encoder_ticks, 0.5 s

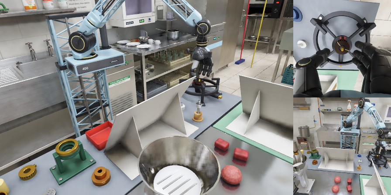R joints -43 42 -4 88 5 49 -60, 634 487 138, 1 2 -100, -12 99 2, 72, tips 0 -49 176, 30 46 178, 0 46 178, -30 46 178. Torso joints 579. Camera 1333 -410 587, -72 50 -48, 59 80 -5
1564,2529,2004,3050,2101,2602,1363,72,0,-49,176,30,46,178,0,46,178,-30,46,178,579

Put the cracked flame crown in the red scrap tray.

1570,2553,2009,3056,2101,2570,1361,71,0,-48,176,30,45,178,0,45,178,-30,45,178,579
